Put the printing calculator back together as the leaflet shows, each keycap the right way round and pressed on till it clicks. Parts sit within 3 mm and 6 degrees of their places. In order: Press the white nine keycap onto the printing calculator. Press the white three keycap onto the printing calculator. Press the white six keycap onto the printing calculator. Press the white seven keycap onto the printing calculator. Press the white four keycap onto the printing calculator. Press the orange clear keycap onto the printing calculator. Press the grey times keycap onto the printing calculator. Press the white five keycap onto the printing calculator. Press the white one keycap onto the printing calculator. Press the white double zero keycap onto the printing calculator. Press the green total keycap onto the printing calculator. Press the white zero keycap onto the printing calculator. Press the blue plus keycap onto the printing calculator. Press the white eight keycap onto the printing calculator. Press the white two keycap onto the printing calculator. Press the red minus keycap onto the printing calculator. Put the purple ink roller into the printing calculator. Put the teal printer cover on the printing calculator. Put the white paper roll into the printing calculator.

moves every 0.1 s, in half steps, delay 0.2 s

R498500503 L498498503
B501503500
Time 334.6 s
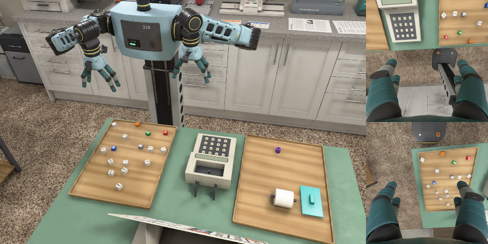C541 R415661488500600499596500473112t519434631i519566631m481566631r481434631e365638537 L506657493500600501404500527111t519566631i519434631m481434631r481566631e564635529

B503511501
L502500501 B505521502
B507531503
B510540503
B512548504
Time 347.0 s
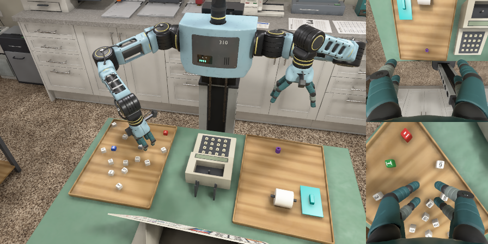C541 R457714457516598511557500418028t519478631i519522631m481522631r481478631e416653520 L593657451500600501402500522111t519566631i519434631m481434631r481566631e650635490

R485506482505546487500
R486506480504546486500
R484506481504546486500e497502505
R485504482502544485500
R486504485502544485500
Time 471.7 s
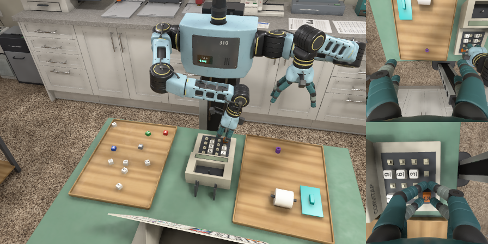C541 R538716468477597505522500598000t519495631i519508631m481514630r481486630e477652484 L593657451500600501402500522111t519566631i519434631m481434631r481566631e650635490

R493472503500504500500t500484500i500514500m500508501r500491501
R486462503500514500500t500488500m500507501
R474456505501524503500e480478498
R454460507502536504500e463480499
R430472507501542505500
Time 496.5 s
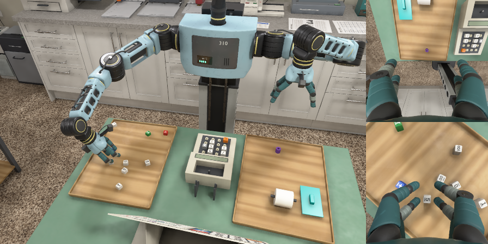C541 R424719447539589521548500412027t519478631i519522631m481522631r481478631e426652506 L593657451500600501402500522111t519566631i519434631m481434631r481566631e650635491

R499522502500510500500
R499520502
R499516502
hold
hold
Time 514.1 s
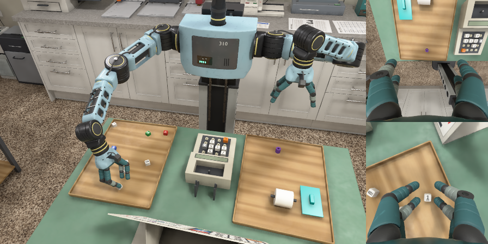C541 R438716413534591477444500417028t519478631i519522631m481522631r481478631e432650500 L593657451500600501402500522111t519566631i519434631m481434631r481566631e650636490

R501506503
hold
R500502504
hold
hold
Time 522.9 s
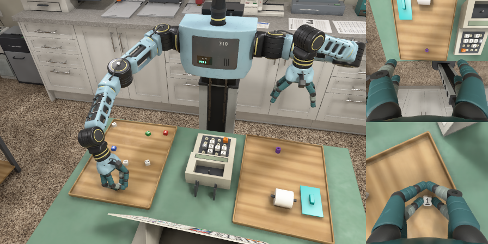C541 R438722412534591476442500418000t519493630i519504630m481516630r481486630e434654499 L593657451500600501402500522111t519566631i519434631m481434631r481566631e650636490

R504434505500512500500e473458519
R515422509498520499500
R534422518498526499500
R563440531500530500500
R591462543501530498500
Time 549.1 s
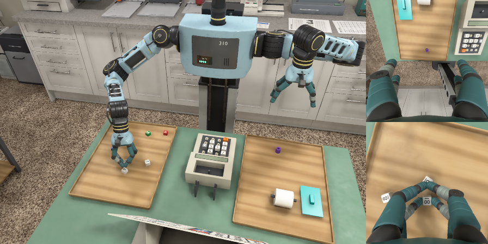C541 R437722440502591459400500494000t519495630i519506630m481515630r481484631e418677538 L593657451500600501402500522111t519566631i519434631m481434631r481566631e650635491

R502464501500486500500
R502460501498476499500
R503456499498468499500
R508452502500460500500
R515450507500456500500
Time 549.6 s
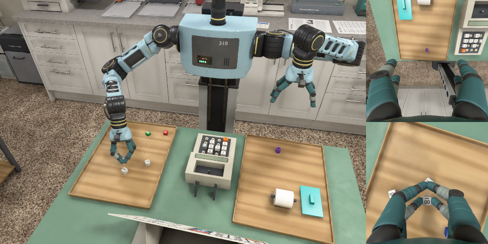C541 R437716440507591459402500483000t519495630i519506630m481515630r481485631e417675537 L593657451500600501402500522111t519566631i519434631m481434631r481566631e650635491

R531456511500452500500
R544464517500450500500
R556474520500450500500
R565484520500450500500
R568492522500450500500
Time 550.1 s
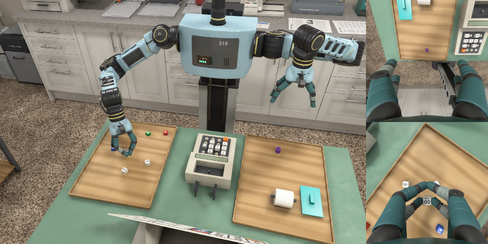C541 R444707442519591463413499451000t519495630i519506630m481515630r481485631e416672536 L593657451500600501402500522111t519566631i519434631m481434631r481566631e650635491

R572496524501450498500
R571498526501450498500
R570498528501450498500e507504481
R568496527500450500500
R566496526500450500500
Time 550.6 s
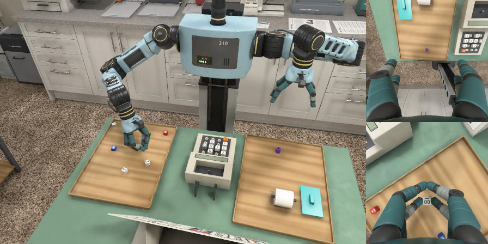C541 R458706447531591473435499424000t519495630i519506630m481515630r481485631e418673533 L593657451500600501402500522111t519566631i519434631m481434631r481566631e650635491

R566496526500450500500
R567496528501450498500
R567496528501450498500
R567496528501450498500
R566496526500450500500
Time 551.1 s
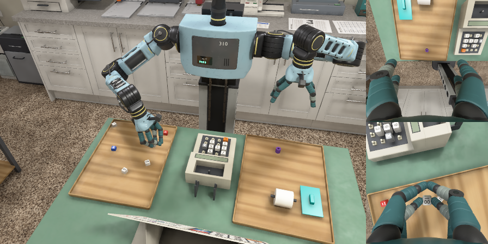C541 R472706452539591485465499406000t519495630i519506630m481515630r481485631e420675528 L593657451500600501402500522111t519566631i519434631m481434631r481566631e650635490

R566496526500450500500
R566496526500450500500
R563496526501450498500
R563498526501452498500
R563498526500452500500
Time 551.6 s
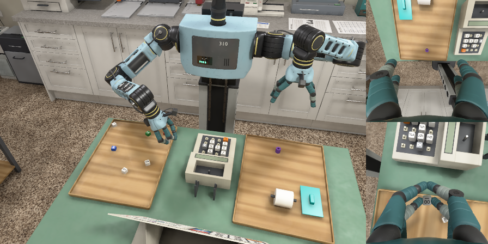C541 R486705457541591500500499400000t519495630i519506630m481515630r481485631e425677520 L593657451500600501402500522111t519566631i519434631m481434631r481566631e650635491

R563498526500450500500
R563498526500450500500
R563500526500450500500
R565500527501450498500
R565498527501450498500e542492457
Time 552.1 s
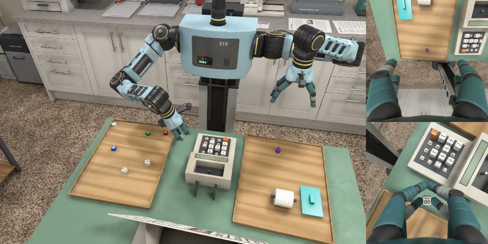C541 R499705462539591514535500406000t519495630i519506630m481515630r481485631e433678512 L593657451500600501402500522111t519566631i519434631m481434631r481566631e650635490

R563496526500450500500e537480454
R561496527498452499500e537476454
R559496526500452500500e537472454
R559496526501450498500e539470454
R557496525500450500500e546472455
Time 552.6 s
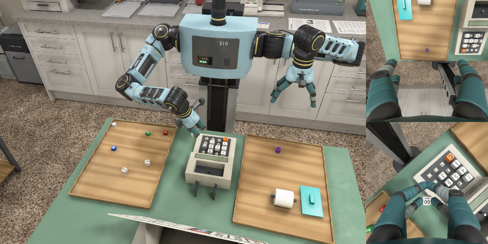C541 R512705467531591527565500424000t519495630i519506630m481515630r481485631e441675503 L593657451500600501402500522111t519566631i519434631m481434631r481566631e650635491

R554498523500450500500e545468457
R549498523500452500500e547468461
R544502520498452499500e547470465
R538506518499452497500e545468468
R531514514499456497500e541474474
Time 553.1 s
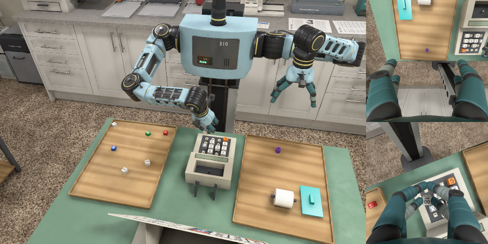C541 R523705472520591536588500452000t519495630i519506630m481515630r481485631e450669494 L594657451500600501402500522111t519566631i519434631m481434631r481566631e650635491

R523520512500460500500
R515524509500470500500
R508524507500478500500
R503520507
R500516504498494499500
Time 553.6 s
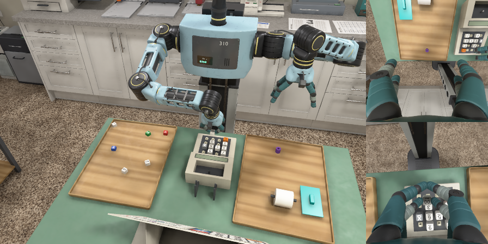C541 R528709474510591541597500476000t519495630i519506630m481515630r481485631e457666490 L594657451500600501402500522111t519566631i519434631m481434631r481566631e650635491

R500512504
R501508503
hold
hold
hold
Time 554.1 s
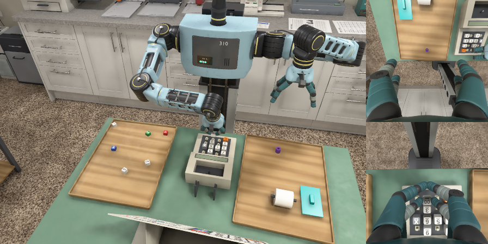C541 R529712474509591541598500479000t519495630i519506630m481515630r481485631e458667491 L593657451500600501402500522111t519566631i519434631m481434631r481566631e650635491

hold
hold
hold
R496500502
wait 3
R498504503
R499510502
R499512502
R497512501
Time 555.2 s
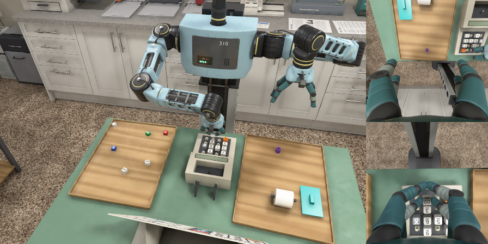C541 R528712474509591541598500479000t519495630i519506630m481515630r481485631e458667491 L593657451500600501402500522111t519566631i519434631m481434631r481566631e650635491

hold
R498504503
hold
hold
hold
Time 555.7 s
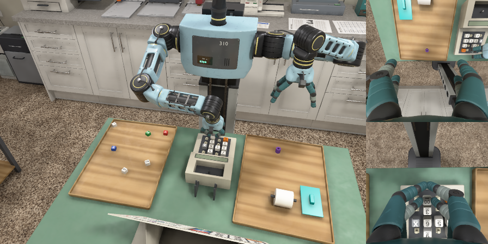C541 R528714474509591541598500479000t519495630i519506630m481515630r481485631e458668491 L593657451500600501402500522111t519566631i519434631m481434631r481566631e650635491

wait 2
R499500502
R497502501500502500500
R499504502
hold
R499504502
hold
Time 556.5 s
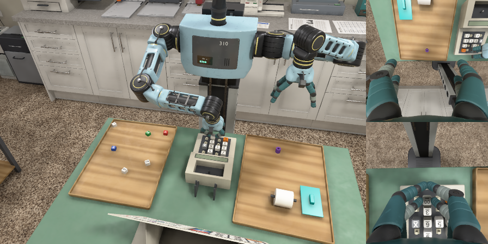C541 R528715474509591541598500478000t519495630i519506630m481515630r481485631e458668491 L593657451500600501402500522111t519566631i519434631m481434631r481566631e650635491

hold
hold
R498500503
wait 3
R500500504
R500502504
hold
R499504502
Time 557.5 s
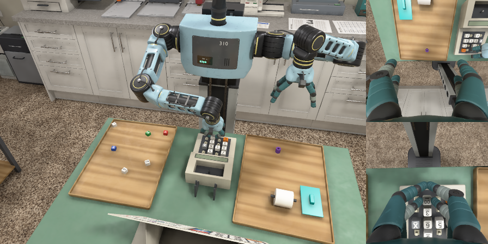C541 R528715474509591541597500478000t519495630i519506630m481515630r481485631e458669491 L593657451500600501402500522111t519566631i519434631m481434631r481566631e650635491

R499504502
R499506502
R499506502
hold
hold
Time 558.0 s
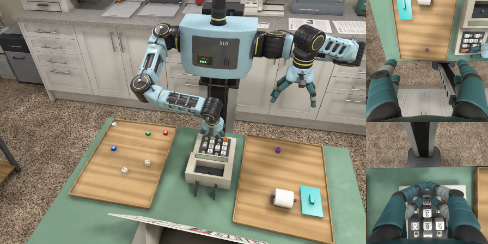C541 R529716474509591541597500478000t519495630i519506630m481515630r481485631e458669491 L593657451500600501402500522111t519566631i519434631m481434631r481566631e650635491

hold
hold
R498500503
R498502503
R499504502
R499506502
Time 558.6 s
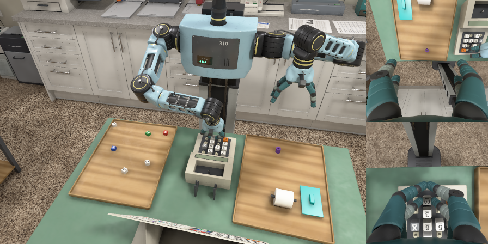C541 R529717474509591541597500478000t519495630i519506630m481515630r481485631e458669491 L593657451500600501402500522111t519566631i519434631m481434631r481566631e650635491

R499506502
R499506502
hold
hold
hold
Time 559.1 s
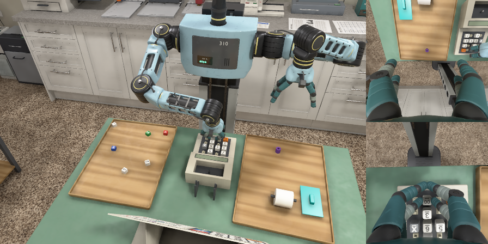C541 R529718474509591541597500478000t519495630i519506630m481515630r481485631e458669492 L593657451500600501402500522111t519566631i519434631m481434631r481566631e650635491

R500500504t500505498i500491496m500490496r500511496
R500496504t500503498i500493497m500493497r500509497
R498492503t500502499i500495498m500494498r500507498
R498490503t500502499i500496498m500496498r500506498
R498488503t500502500i500497499m500496499r500505499
R498488503t500501500i500498499m500497499r500504499
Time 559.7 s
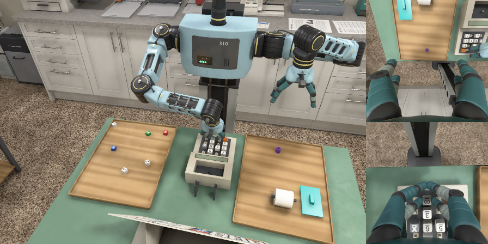C541 R528717474509591540597500478000t519494630i519506630m481516630r481484631e458669492 L593657451500600501402500522111t519566631i519434631m481434631r481566631e650635491

R499486502
Ri500498499r500503499
R499492502m500498499
Rm500498500
Rm500499500
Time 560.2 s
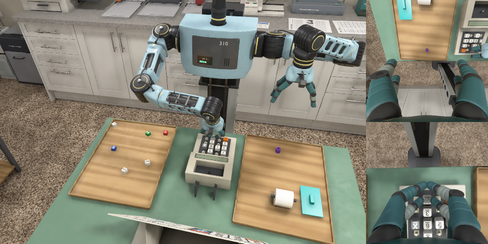C541 R528715474509591541598500478000t519493631i519507630m481514630r481486630e458669491 L593657451500600501402500522111t519566631i519434631m481434631r481566631e650635491

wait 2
R499492502t500487500i500513501m500507501r500493501
R498482503t500490500i500510501m500504501r500496501
R485468505500504500500t500487501i500513501m500508501r500492501
R465460507500510500500i500508500
R433466514500514500500t500495500
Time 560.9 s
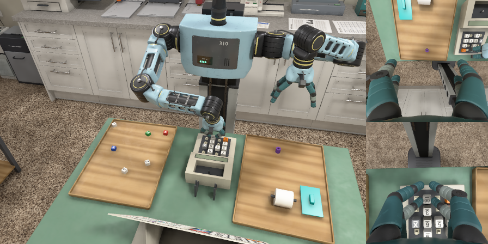C541 R528713474510591541597500478016t519484631i519516631m481517631r481483631e457668491 L593657451500600501402500522111t519566631i519434631m481434631r481566631e650635491

R406478521503518499500
R384492526503520499500
R373498529503520499500e390494567
R370504530503520499500e392490575
R372504531503520499500
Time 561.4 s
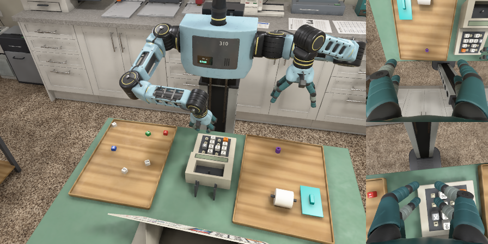C541 R513708477515591539594499467028t519478631i519522631m481522631r481478631e439667500 L593657451500600501402500522111t519566631i519434631m481434631r481566631e650635491

R375504530502520501500
R377502531503520502500
R377502531504520500500
R375504530503520499500
R375510530503520499500
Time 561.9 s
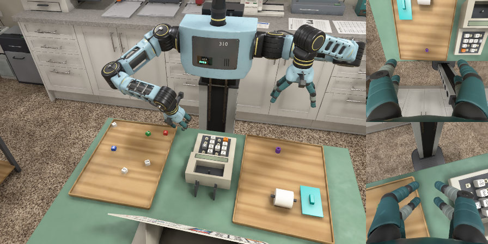C541 R487709482521590537588499453028t519478631i519522631m481522631r481478631e420664518 L593657451500600501402500522111t519566631i519434631m481434631r481566631e650635491

R377516526502520501500
R392522524502520501500
R413524520502518501500
R441524516502514501500
R462522512502510501500
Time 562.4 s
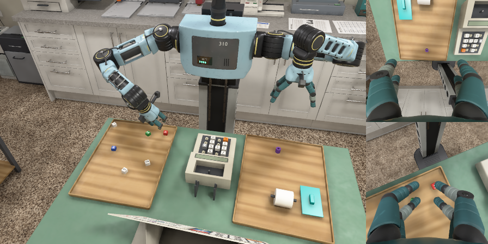C541 R463712488527590535581499441028t519478631i519522631m481522631r481478631e411659536 L593657452500600501402500522111t519566631i519434631m481434631r481566631e650635490

hold
hold
hold
R499500502
hold
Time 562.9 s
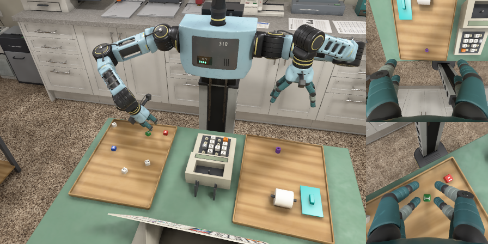C541 R457715489529589534577500436028t519478631i519522631m481522631r481478631e410658540 L593657451500600501402500522111t519566631i519434631m481434631r481566631e650635490

hold
hold
hold
R502500501
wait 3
R501504503
R501508503
R501510503
R501510503
R501508503
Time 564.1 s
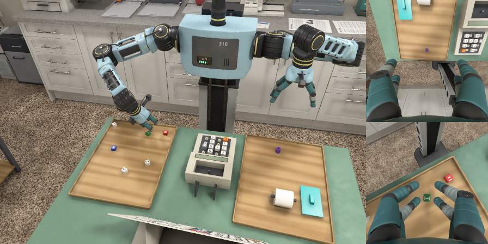C541 R457716489529589534577500436028t519478631i519522631m481522631r481478631e410658540 L593657451500600501402500522111t519566631i519434631m481434631r481566631e650635490

hold
hold
hold
hold
hold
hold
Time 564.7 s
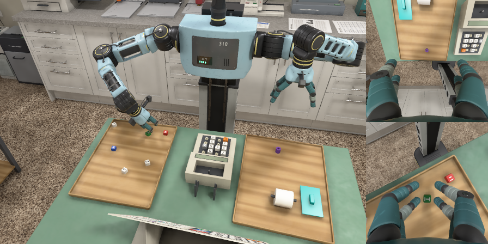C541 R457718489529589534577500436028t519478631i519522631m481522631r481478631e410659540 L593657451500600501402500522111t519566631i519434631m481434631r481566631e650635490

R501504503500502500500
R502508501500504500500
R501514503500506500500
R501520503500506500500
R501524503
R501524503500504500500
R502520501
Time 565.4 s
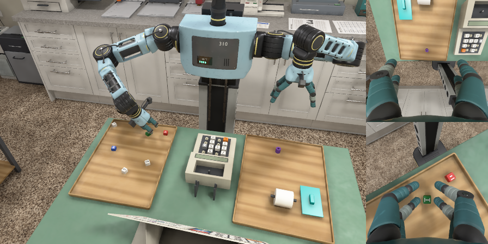C541 R457721489530589534575500434028t519478631i519522631m481522631r481478631e410660540 L593657451500600501402500522111t519566631i519434631m481434631r481566631e650635490

R500514500
hold
hold
R501502503
R501500503t500505500i500495500m500495500r500505500
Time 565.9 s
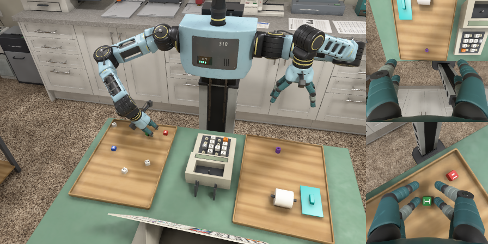C541 R457724489530589533574500433028t519478631i519522631m481522631r481478631e411661540 L593657451500600501402500522111t519566631i519434631m481434631r481566631e650635490

hold
Ri500495500m500495500r500505500
Rt500505500i500495500m500495500r500505500
Ri500495500m500495500r500505500
Rt500505500i500495500m500499500r500501500
Rt500505500i500495500m500501500
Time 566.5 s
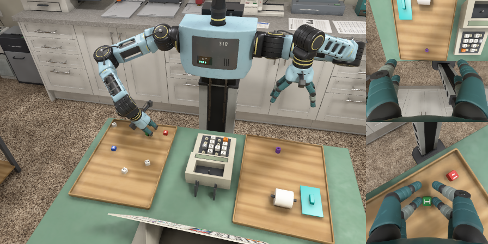C541 R457724489530589533574500433016t519484631i519516631m481517631r481483632e411660540 L593657451500600501402500522111t519566631i519434631m481434631r481566631e650635490

Rt500505500i500495500
Rt500505500i500495500
Rt500505500i500495500
Rt500505500i500495500
Rt500501499i500497498m500495498r500505498
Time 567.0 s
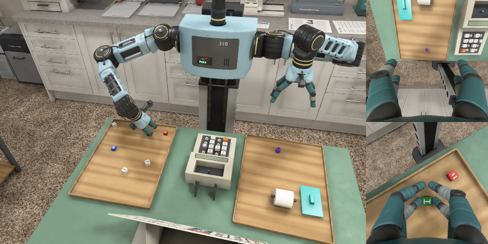C541 R457724489530589533574500433001t519492631i519509631m481517631r481483632e411660540 L593657451500600501402500522111t519566631i519434631m481434631r481566631e650635490

Rt500503498i500493496m500490497r500511497
Rt500507495i500488493m500485494r500515494
Ri500488494m500485494r500516494
Rr500515494
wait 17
R501494503
R501484503e497488501
R501466503500506500500
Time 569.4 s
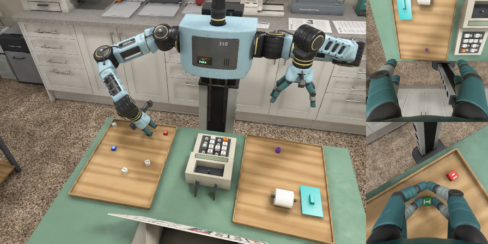C541 R457724489530589533574500433000t519494629i519506630m481515631r481485631e411660540 L593657451500600501402500522111t519566631i519434631m481434631r481566631e650635490

R504448500500514500500
R520434498500524500500
R536426494500534500500
R567442486500540500500
R592462478500544500500
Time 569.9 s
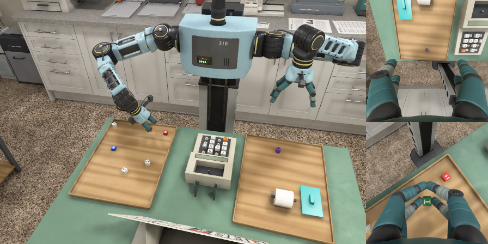C541 R460713489533590529566500425000t519494629i519506630m481515631r481485631e410656541 L593657452500600501402500522111t519566631i519434631m481434631r481566631e650635491

R611478474499544497500
R620486471499544497500
R624490472499544497500
R624492472498544499500e527526435
R624494472498546499500e534524432
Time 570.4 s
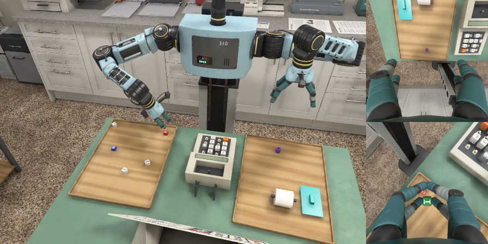C541 R481708483540590518540500408000t519494629i519505630m481515631r481485631e412660533 L593657451500600501402500522111t519566631i519434631m481434631r481566631e650635490

R622494471498546499500
R620494471499546497500
R619496473499544497500
R616498474499544497500
R610500475497544498500
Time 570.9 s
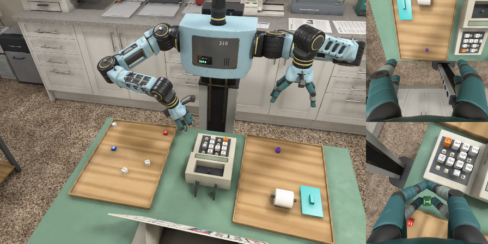C541 R506707476544590505510501400000t519494629i519505630m481515631r481485631e421665519 L593657451500600501402500522111t519566631i519434631m481434631r481566631e650635491

R592510478497542498500
R569520486497536498500
R542526492498526499500
R520524498
hold
